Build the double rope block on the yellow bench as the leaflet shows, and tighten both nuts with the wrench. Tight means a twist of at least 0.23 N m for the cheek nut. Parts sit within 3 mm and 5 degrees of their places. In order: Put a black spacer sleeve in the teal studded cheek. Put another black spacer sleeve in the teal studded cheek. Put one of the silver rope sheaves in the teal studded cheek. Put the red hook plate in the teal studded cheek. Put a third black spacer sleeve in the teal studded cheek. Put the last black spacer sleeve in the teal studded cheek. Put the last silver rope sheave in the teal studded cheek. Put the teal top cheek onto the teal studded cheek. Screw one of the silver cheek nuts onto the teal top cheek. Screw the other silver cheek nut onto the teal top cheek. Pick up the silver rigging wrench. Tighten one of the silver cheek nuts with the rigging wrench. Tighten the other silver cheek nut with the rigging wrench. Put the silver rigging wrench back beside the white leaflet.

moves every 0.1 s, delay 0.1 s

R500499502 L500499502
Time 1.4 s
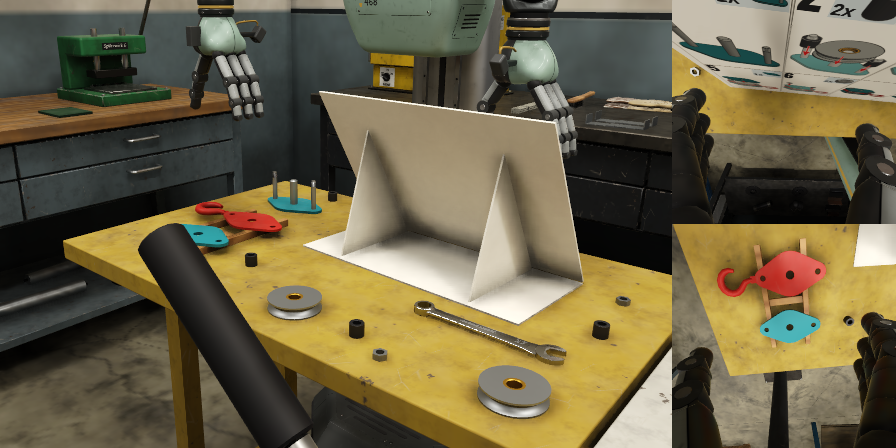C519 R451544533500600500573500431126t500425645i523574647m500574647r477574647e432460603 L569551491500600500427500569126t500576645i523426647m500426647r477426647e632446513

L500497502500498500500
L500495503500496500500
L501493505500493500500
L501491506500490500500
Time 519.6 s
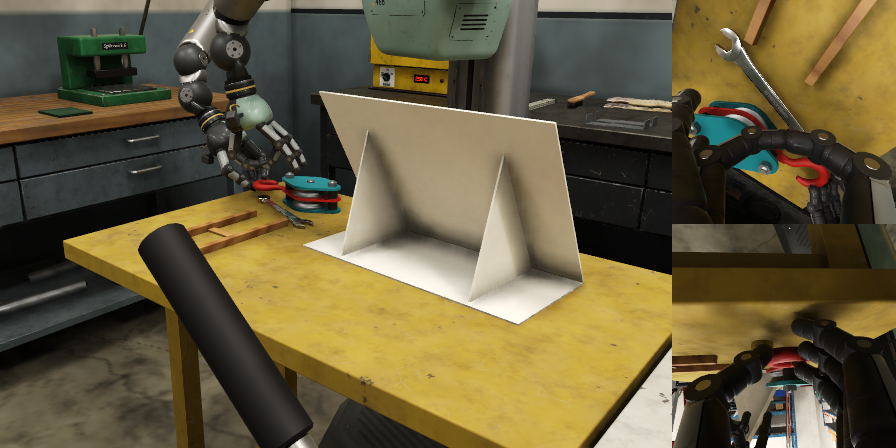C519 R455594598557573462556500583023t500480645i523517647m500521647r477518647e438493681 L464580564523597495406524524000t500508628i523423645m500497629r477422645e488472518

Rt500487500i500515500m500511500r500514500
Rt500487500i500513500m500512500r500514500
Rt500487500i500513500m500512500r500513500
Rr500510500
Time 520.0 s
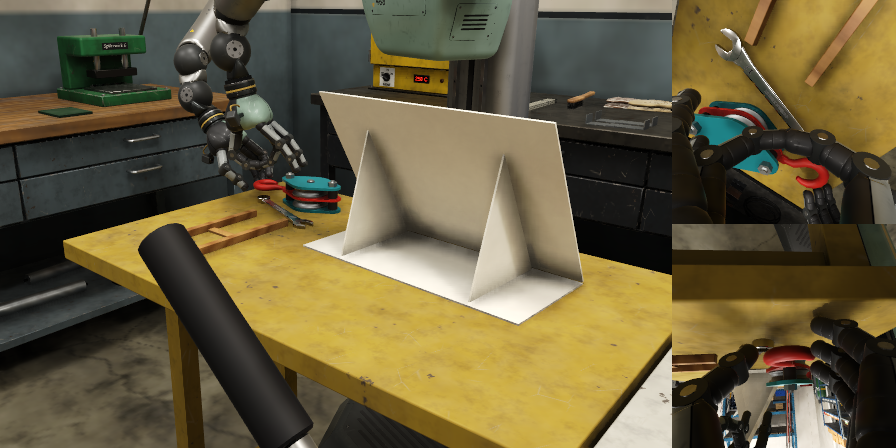C519 R455594598557573462556500583050t500466645i523533647m500534647r477533647e438493681 L465580564523597495406523524000t500508628i523423645m500498629r477422645e488472518

Rr500506500
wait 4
Lm500506496
Lt500501503m500502501
Lt500517515i500501501m500481516r500502501
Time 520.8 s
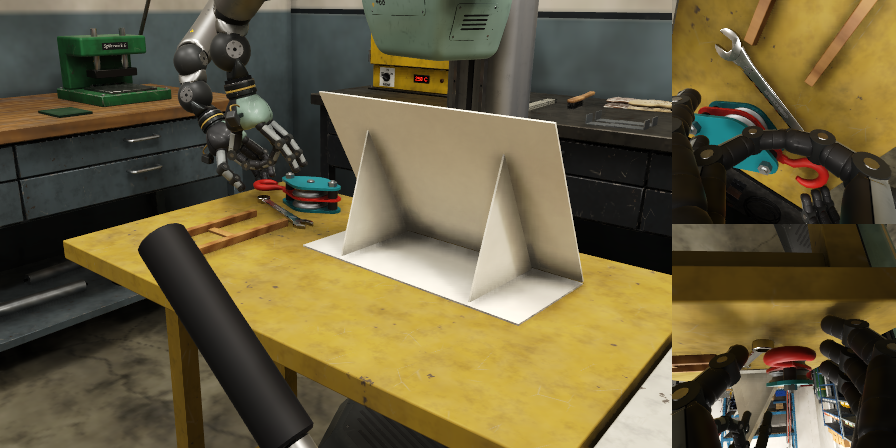C519 R455594598557573462556500583064t500458645i523540647m500540647r477541647e438493681 L464580564523597495406524524000t500508628i523423645m500498629r477422645e488472518

Lt500546521i500503501m500457522r500503501
Lt500560515m500438516r500503502
Lt500551505i500503501m500451504
Lt500532497
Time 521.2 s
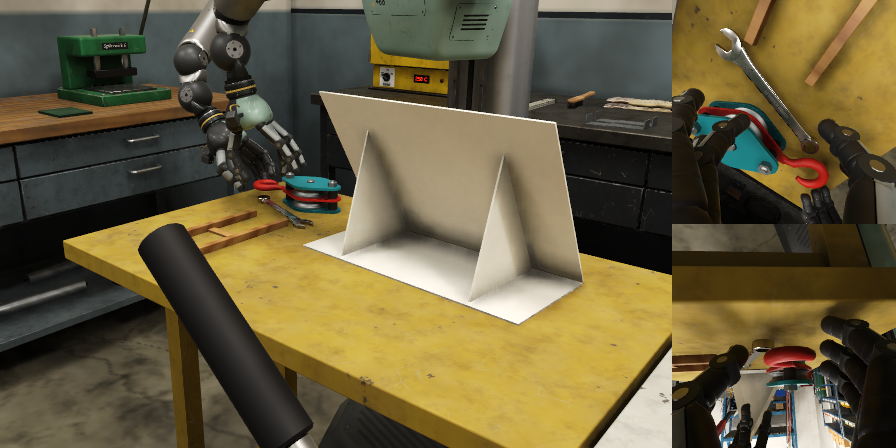C519 R455594598556573462556500583064t500458645i523540647m500540647r477541647e438493681 L465580564523597495406524524083t500551650i523425646m500451652r477425646e488472518

Lm500483495r500501500
Lt500508497r500501500
Rt500499500i500501500m500501500 Lt500502498i500502500m500496498r500502500
R502497499500500501500t500495500i500505500m500505500r500504500 L501500498500499501500t500496499i500505500m500504499r500505500
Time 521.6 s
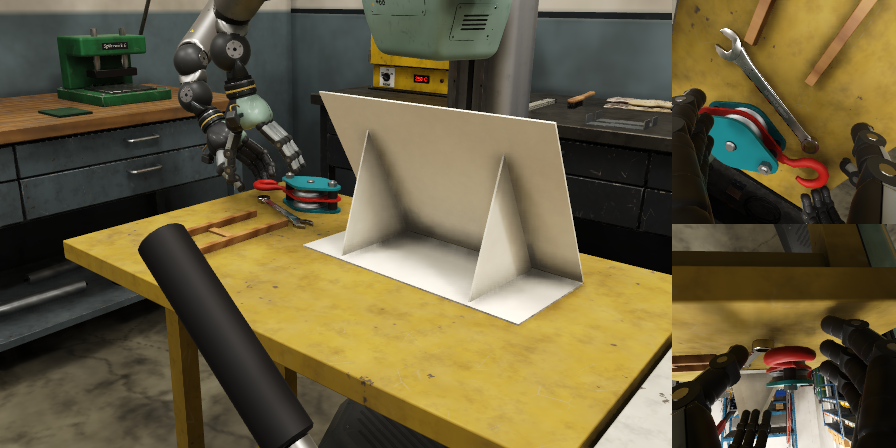C519 R455594598556573462556500583064t500458645i523540647m500540647r477541647e438493681 L464580564523597495406524524126t500572646i523426646m500428647r477426647e488472518

R502494499t500492500i500508500m500508500r500508500 L499500496500496502500t500492499i500508500m500509500r500508500
R503491499501500502500t500489500i500511500m500511500r500511500 L498500495500493502500t500489500i500510500m500510500r500510500
R504488499502500503500t500488500i500512500m500512500r500512500 L497501494500490503500t500491500i500510500m500510500r500510500
R505485498502501503500t500488500i500511500m500511500r500511500 L494501491500487504500t500492500i500511500m500511500r500510500
